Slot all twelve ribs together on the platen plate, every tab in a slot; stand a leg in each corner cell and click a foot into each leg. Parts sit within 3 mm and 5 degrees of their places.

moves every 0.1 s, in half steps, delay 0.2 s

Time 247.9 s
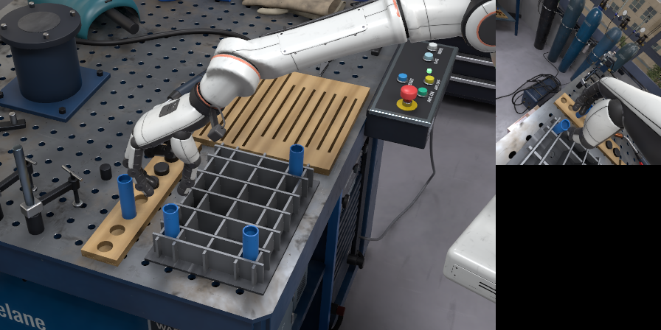C539 R460734536500600500401500514041t521535677i533598678m509598678r486557594l470556584e594653539

R426510570
R438534561499500503500
R459544542
R482542520
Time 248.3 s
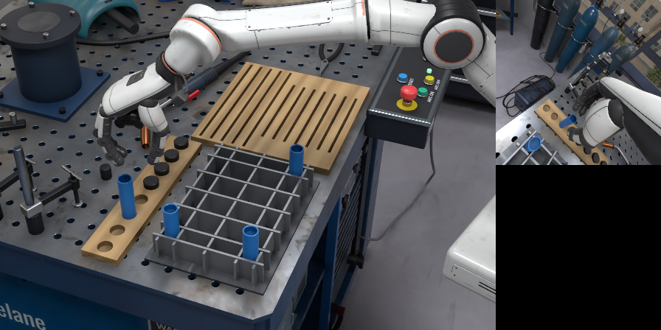C539 R444733551501600500401501514042t521535677i533598678m509598678r486557594l470555584e579668545

R498534505
R504524500
R503512501
R503506501
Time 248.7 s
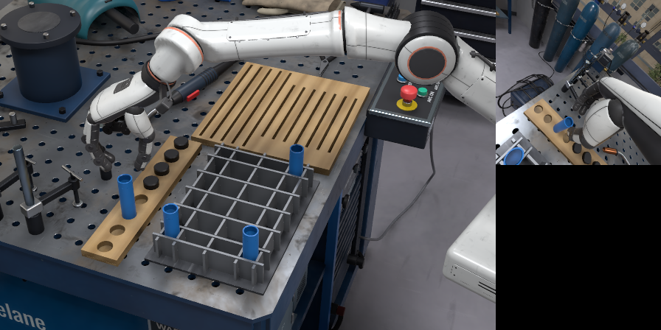C539 R440742555500600500401500514042t521535677i533598678m509598678r486557594l470555584e577671546

hold
hold
hold
R504510499
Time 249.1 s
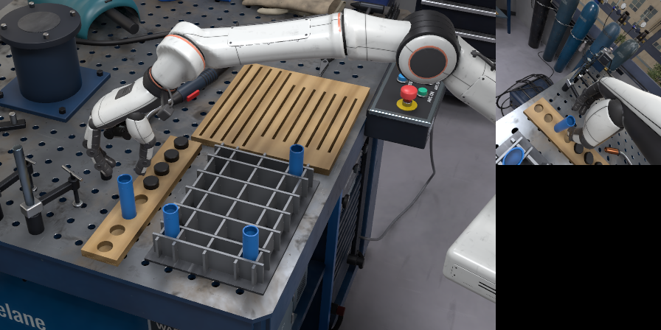C539 R440744555500600500401500514042t521535677i533598678m509598678r486557594l470555584e577671546

R502524499
R502538499
R503542501
R504538500
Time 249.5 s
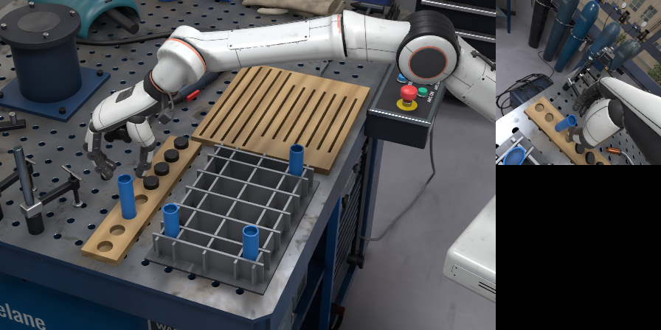C539 R440747555500600500401500514042t521535677i533598678m509598678r486557594l470555584e576672546

R504532500
R503520501
R503514501
hold
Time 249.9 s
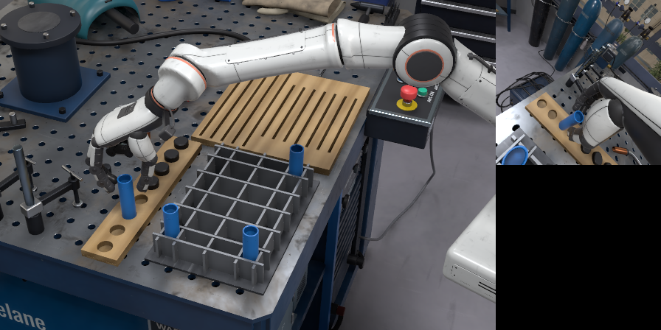C539 R440756555500600500401500514042t521535677i533598678m509598678r486557594l470555584e575674546

hold
hold
Rt500503500i500498500m500498500
Rt500505500i500495500m500496500
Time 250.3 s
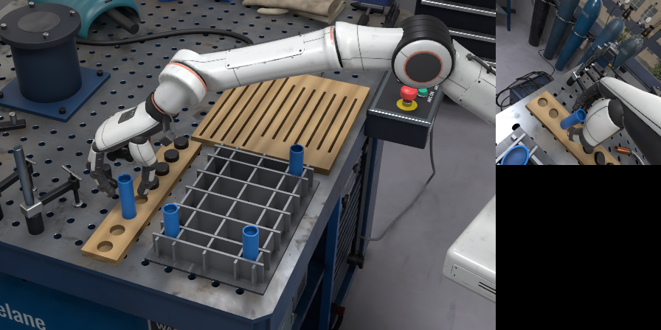C539 R440757555500600500401500514041t521535677i533598678m509598678r486557594l470555584e575674546

Rt500505500m500496500
Rt500505500i500495500m500496500
Rt500504500i500495500m500496500
Rt500504500i500495500m500496500
Rt500504500i500495500m500496500
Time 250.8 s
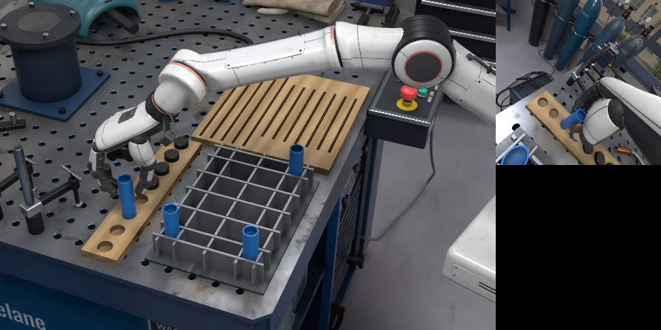C539 R440757555500600500401500514030t522541677i533592678m509594678r486557594l470555584e575674546

Rt500499500i501500500m500496500
Rt500499500i500501500m500496501
Rm500496500
Rm500495500
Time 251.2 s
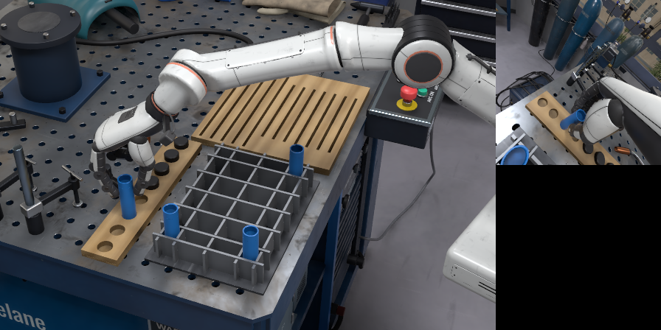C539 R440757555500600500401500514025t521543677i534590678m509589678r486557594l470555584e575674546

Rt500505499i500497499m500498499
Rt501511497i499494498m499497498r500501497l500501497
Rt501512497m499497498r500500496l501500496
Rt501512497i499494499m500495498r500500496l501501496
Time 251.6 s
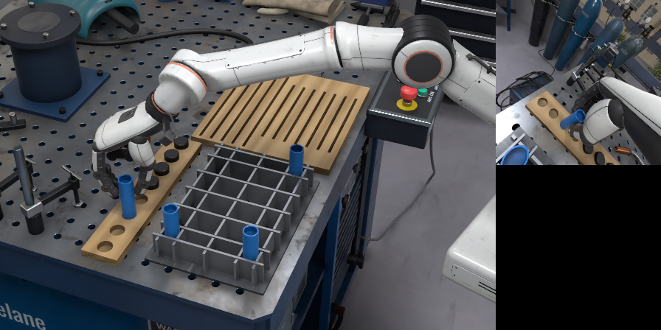C539 R440757555500600500401500514023t522543677i534590678m509586678r486557594l470555584e575674546

Rt501513496i499492498m500495498r500500496l501501496
Rt501514496m500494498r500500496
Rt501515496i499491497r500500496l500501497
Rt501514496r500501496l500501497
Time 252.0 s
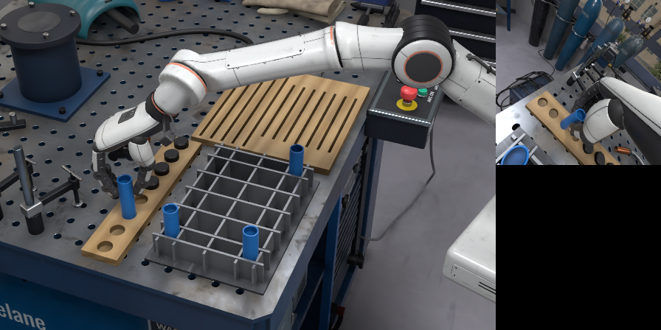C539 R440757555500600500401500514020t521545676i534589678m509585677r486557588l470557579e575674546

Rr500501496l500501497
R504492499
R504486499r499501496l500501497
R503476501
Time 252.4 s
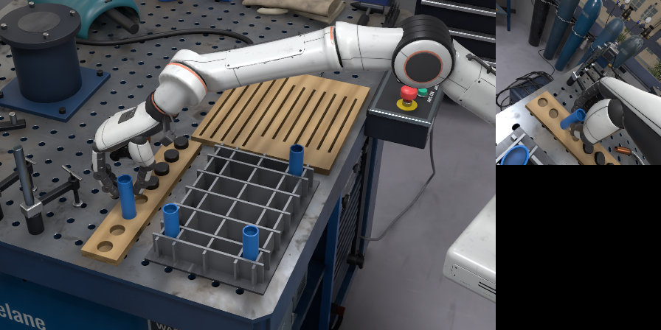C539 R440757555500600500401500514020t521545676i534589678m509585677r486558584l470558575e575674546

R503464501
R505442502t502516496i498491498r500502499l500501499
R512426508t502518495i498490497m500493497r500502499
R534426525t503520494i498489497m500492497r500502499
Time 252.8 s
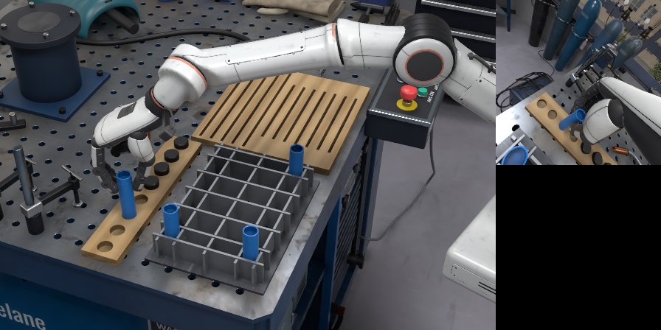C539 R440752555499600500401500514020t521545676i534589678m509585677r486558580l469559573e576672546

R558440544t503521494i498487496m500491496r499502499
R575462559
R584482566m499491496
R587496567
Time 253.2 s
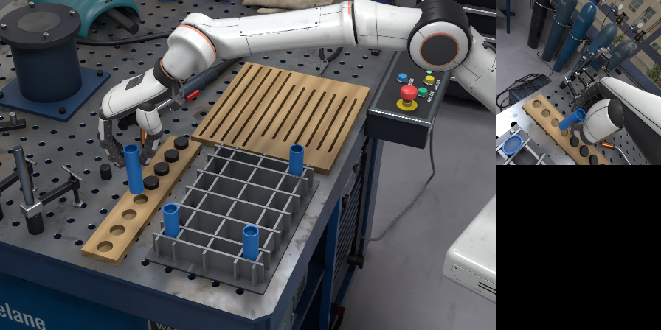C539 R448738562499600500401499514019t521546676i534589678m509585677r486561579l469560572e587660549

R587496567
R587494567
R587494567
R587496567
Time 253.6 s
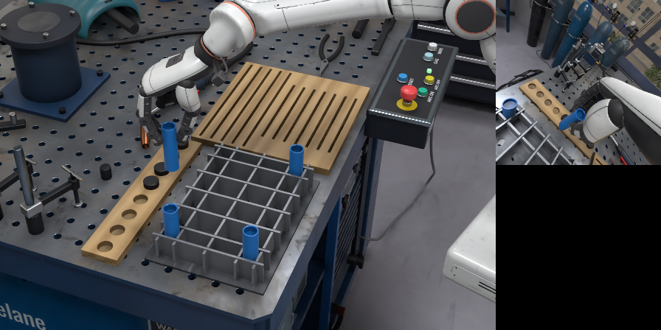C539 R466737576498600500401498514019t521546676i534589678m508584677r485561579l469560572e600650552

R581496563
R565500552
R549502537
R530508521
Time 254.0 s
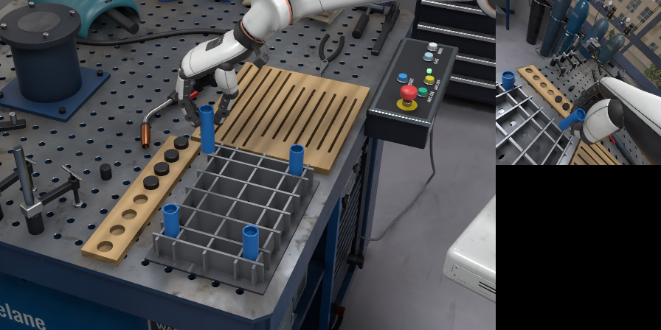C539 R484737590498600500401498514019t521546676i534589678m508584677r485561579l469560572e611644554

R514512509
R505510502
R503506501
R503502501
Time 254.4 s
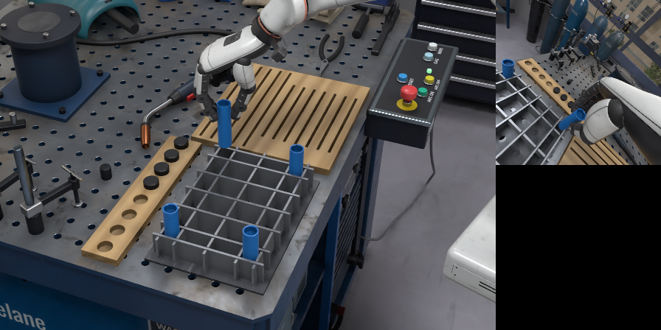C539 R489739594499600500401499514019t521546676i534589678m508584677r485561579l469560572e612644555

hold
hold
Ri497486496m500493497
hold
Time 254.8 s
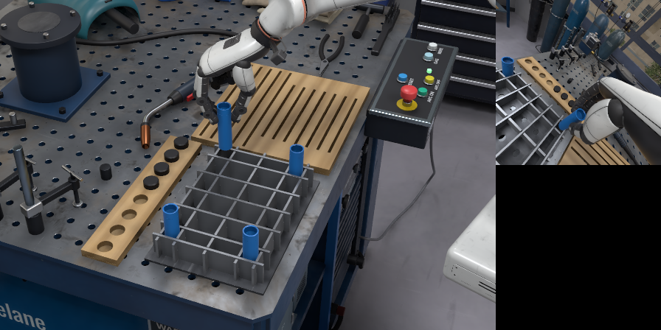C539 R489740594500600500401500514019t521546676i534589678m508584677r485561579l469560572e612644555

hold
R503500501499500503500
R503504501
R503508501
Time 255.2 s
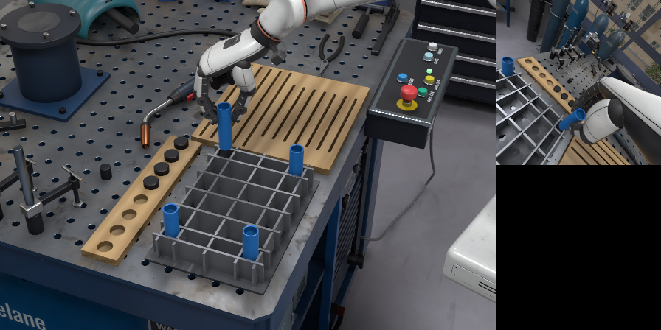C539 R489741594499600500401499514019t521546676i534589678m509584677r485561579l469560572e612644555

R504508500
R504508500
R503508501
R502510499
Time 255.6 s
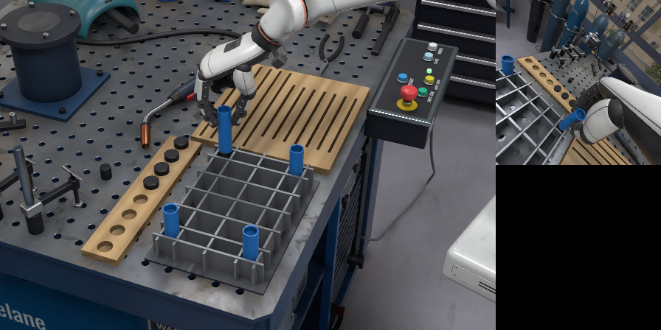C539 R489743595499600499401499514019t521546676i534589678m509584677r485561579l469560572e612644556

R502510499
R502512499
R504518500
R504524500
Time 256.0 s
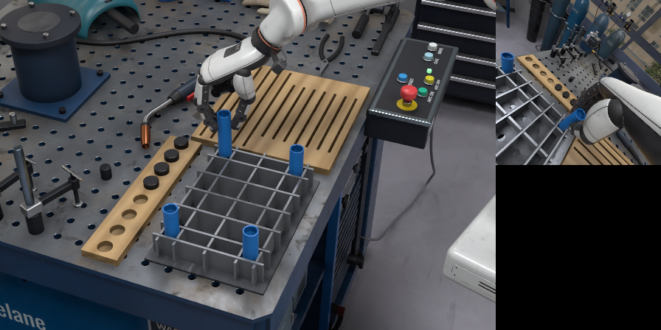C539 R488746595499600499401499514019t521546676i534589678m509584677r485561579l469560572e611645556

R504526500
R503528501
R503526501
R503520501
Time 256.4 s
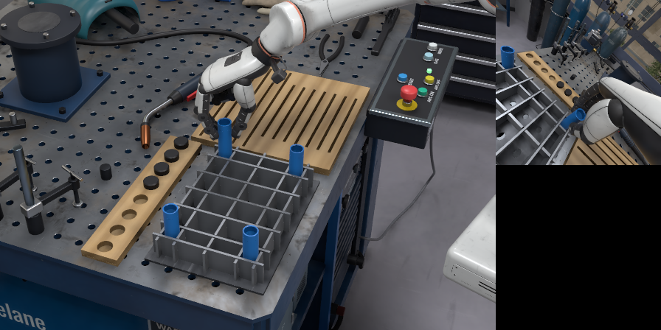C539 R489753595499600499401499514019t521546676i534589678m509584677r485561579l469560572e609646557

R504514500
R504510499
R502506499
hold
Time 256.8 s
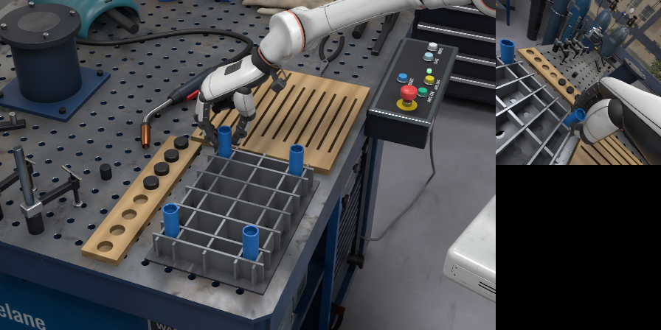C539 R489757595499600499401499514019t521546676i534589678m509584677r485561579l469560572e607647558

hold
R504498500t502515495i498489496m500495498
Rt501505499i499496499m500498500
Rt500499500i500501500m500501500
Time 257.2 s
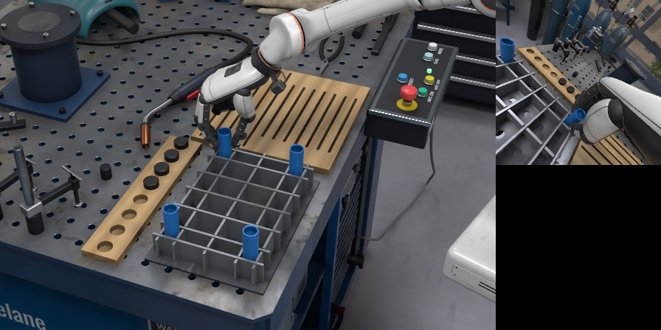C539 R489757595499600499401499514019t521546676i534589678m509584677r485561579l469560572e607647558

Rt500499500
Rt500499500i500502500m500502500
Rt500498500i500502500m500503500
Rt500495500i500505500m500508500r500499502l500499502
Rt500492500i500507500m500511500l500500504
Rt500494500i499504500r500497508l500498505
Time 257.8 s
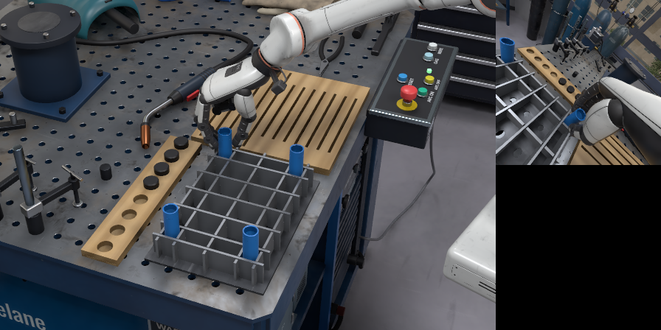C539 R489757595499600499401499514025t521543677i534592678m509588678r485561579l469560572e607647558

Rm500504500r500498505l502497508
Rr501496506l501498505
R502486499r501497505l501500504
R502474499l500500502
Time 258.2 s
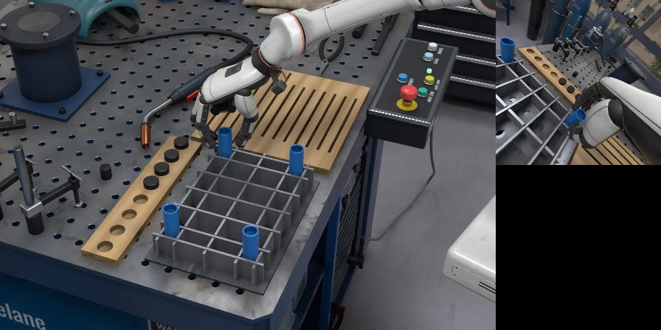C539 R489757595499600499401499514039t521536677i533597678m509597678r485558586l469557580e607647558

R503458501r500500503l500500502
R501446502t500497500i500502499m500502500r500501502
R491426510l501499501
R476416520i500502500r500501502l501499501
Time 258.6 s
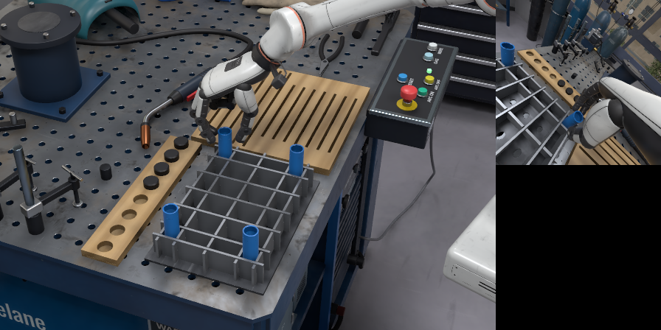C539 R489751595499600499401499514040t521536677i533597678m509597678r486555591l469557583e610645556

R451432539
R429462554l500499501
R418496560
R420522559500500500500
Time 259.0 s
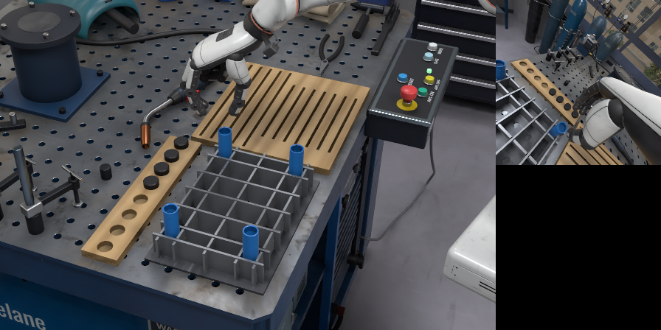C539 R480736600499600500401499514045t521533677i533599678m509599678r486556593l470556584e604650560

R437554548
R460580531
R482592514
R496592506
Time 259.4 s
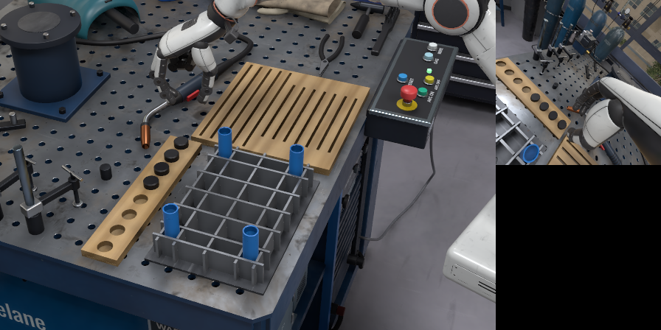C539 R465744612501600499401501514045t521533677i533599678m509599678r486557593l469555584e589665569

R503570501
R504550500
R504528499
R502518499
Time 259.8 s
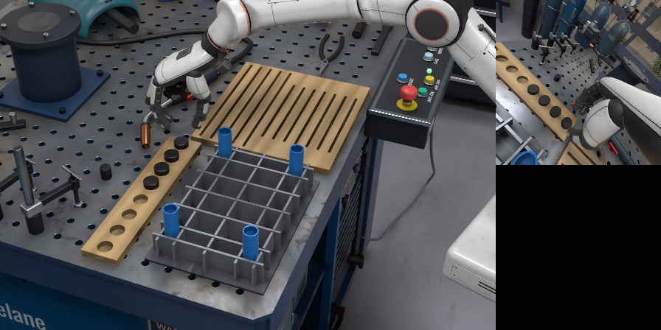C539 R463761613500600499401500514045t521533677i533599678m509599678r486557593l469555584e586669570

R502510499
R504506500502500499500
hold
R502498499500500500500
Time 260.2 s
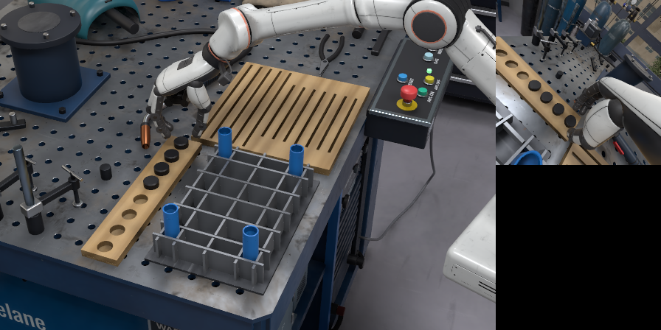C539 R463765613500600500401500514045t521533677i533599678m509599678r486557593l469555584e585670570

hold
hold
R500508500
R500520500
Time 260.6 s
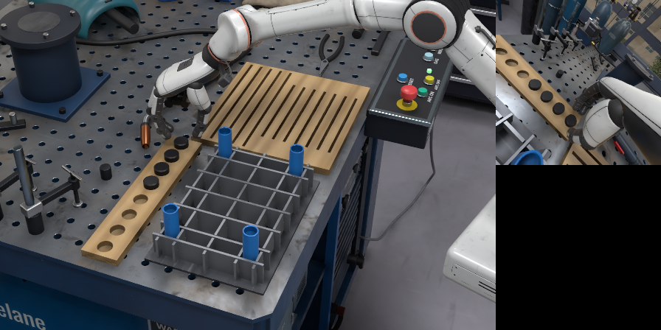C539 R463765613500600500401500514045t521533677i533599678m509599678r486557593l469555584e585670570

R500524500
R503518501
R503512501
R504508500
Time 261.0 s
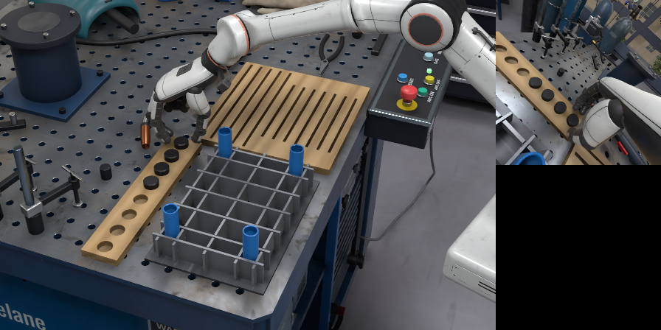C539 R462769613500600500401500514045t521533677i533599678m509599678r486557593l469555584e584672571

hold
hold
hold
Rt500505500i500495500m500496500
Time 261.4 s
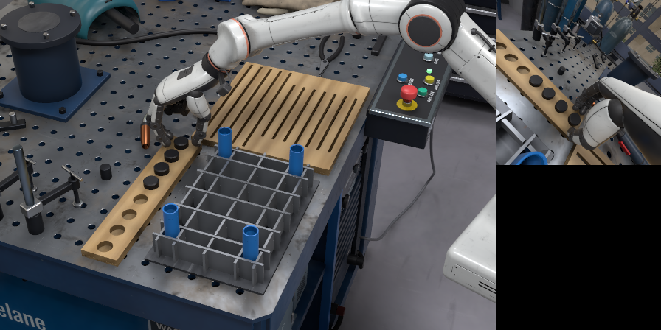C539 R462771613500600500401500514044t521534676i533599678m509599678r486557593l469555584e584672571

hold
Ri500494500m500496500
Rt500504500i500494500m500496500
Rt500504500i500494500m500496500
Rt500504500i500493499m500496500
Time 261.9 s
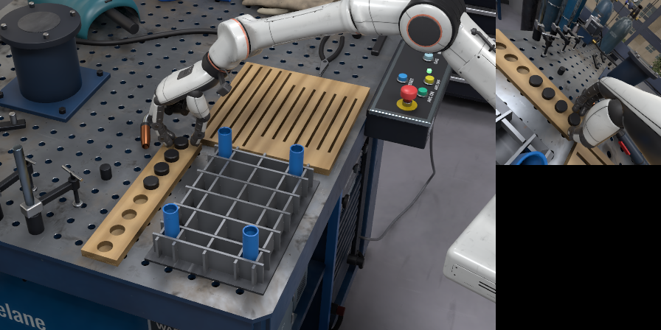C539 R462771613500600500401500514035t521538677i533594678m509594678r486557593l469555584e584672571

Rt500504500i500493499m500496500
Rt501500500i500498499m500496500
Rt500499500i500499500m500496500
Rt500501500i500498500m501500500
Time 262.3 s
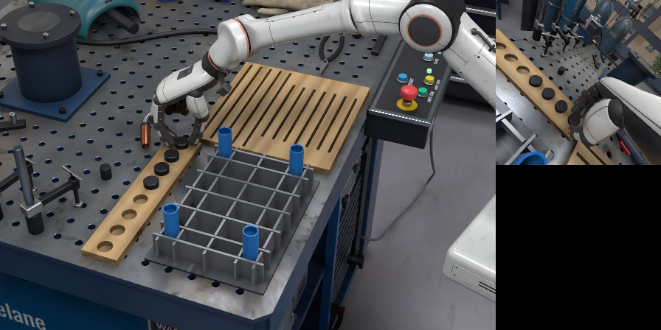C539 R462771613500600500401500514028t521541677i534590678m509589678r486557593l469555584e584672571

Rt501511498i499493499m500497499r499501499l501501499
Rt502522494i498489496m500492496r500500496l501501496
R504504499t503529491i497485495m499488495
Rt503527491r500500496l501501496
Ri498485495m499488495r500500496l501501496
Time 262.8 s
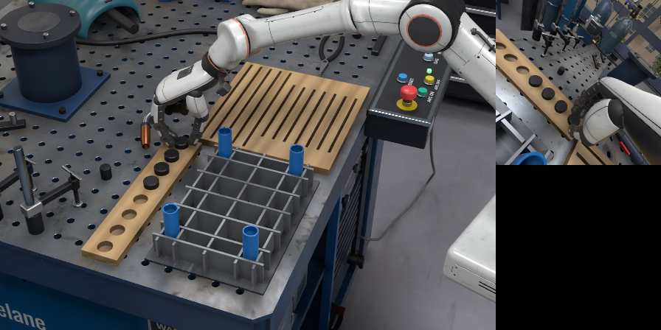C539 R462771613500600500401500514024t521543676i534589678m509588677r486557590l470556581e584672571

Rr500500496
Rr500501496l500501497
Rm500490496r500501496l500501497
hold
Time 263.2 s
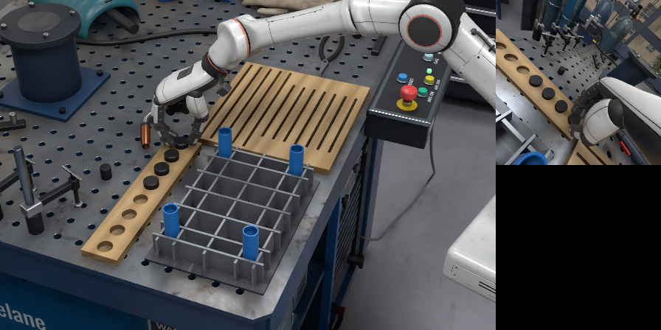C539 R462771613500600500401500514023t521544676i535589678m508587677r487557586l470557578e584672571

R504500499i497485495r499501496l500501497
R504496499
R504486499
R502474499t504523493i497486496m500491497r500502498l500501498
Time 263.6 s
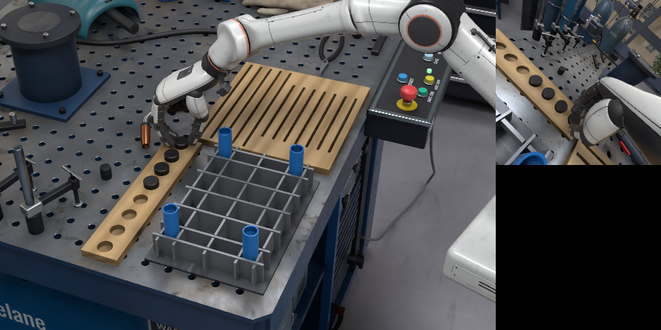C539 R462771613500600500401500514023t521544676i535589678m508587677r486558582l470559574e584672571

R503458501t503518495i497488497m500493498
R503440501
R506420498r499502499
R511404496t503520494i498487496
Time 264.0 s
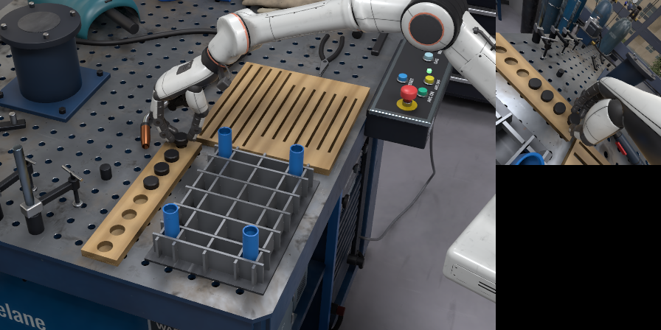C539 R463765613500600500401500514024t521543676i534589678m508587677r486560579l469560572e586669570

R529404486
R554418474t503522493i498486495m500491496r500501500
R573442463t503525492i497484495m500490496
R588468455t504526492m500489496
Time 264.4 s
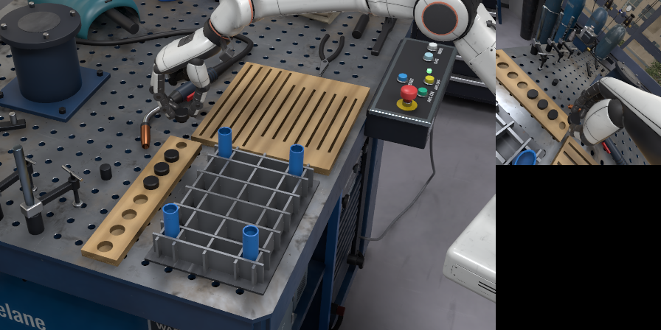C539 R467745611499600500401499514024t521543676i535589678m508587677r485561579l469560572e594659566

R592488451
R597494451
R597496451
R596498449
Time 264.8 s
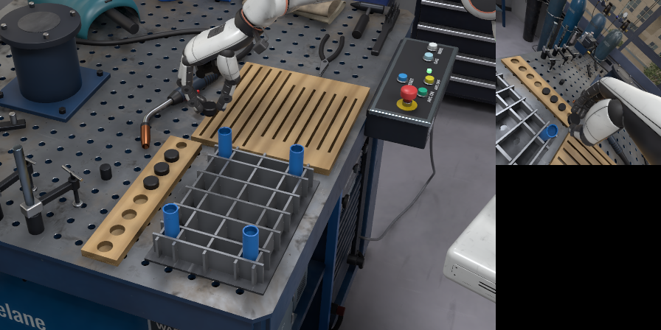C539 R485739601498600500401498515023t521543676i535589678m509587677r486561579l469560572e611645557

R596498449
R595498452
R595498452
R592498451
